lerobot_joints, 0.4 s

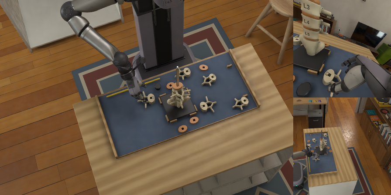R joints 129 105 18 128 33 31 -101, 395 -245 861, 13 43 -89, 95 -30 0, 43, tips 13 1 105, 13 77 106, 6 37 62, -9 33 55. Torso joints 808. Base. Camera 1181 -386 2475, -43 8 -90, 33 94 -7
{"j1.pos": 129.2, "j2.pos": 105.0, "j3.pos": 18.2, "j4.pos": 127.6, "j5.pos": 32.7, "j6.pos": 31.2, "j7.pos": -100.6, "grip.pos": 54, "thumb_x.pos": 12.8, "thumb_y.pos": 1.0, "thumb_z.pos": 104.7, "index_x.pos": 12.6, "index_y.pos": 76.9, "index_z.pos": 106.5, "middle_x.pos": 5.6, "middle_y.pos": 37.1, "middle_z.pos": 61.9, "ring_x.pos": -8.8, "ring_y.pos": 33.4, "ring_z.pos": 55.2, "t1.pos": 807.8, "forward.pos": 0.0, "left.pos": 0.0, "turn_left.pos": 0.0}

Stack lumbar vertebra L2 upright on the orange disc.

{"j1.pos": 147.4, "j2.pos": 107.5, "j3.pos": -4.0, "j4.pos": 124.4, "j5.pos": 21.9, "j6.pos": 31.6, "j7.pos": -94.3, "grip.pos": 44, "thumb_x.pos": 13.0, "thumb_y.pos": 6.7, "thumb_z.pos": 104.6, "index_x.pos": 12.8, "index_y.pos": 72.4, "index_z.pos": 105.5, "middle_x.pos": 5.7, "middle_y.pos": 37.1, "middle_z.pos": 62.0, "ring_x.pos": -8.4, "ring_y.pos": 33.9, "ring_z.pos": 54.7, "t1.pos": 807.8, "forward.pos": 0.0, "left.pos": 0.1, "turn_left.pos": 0.0}
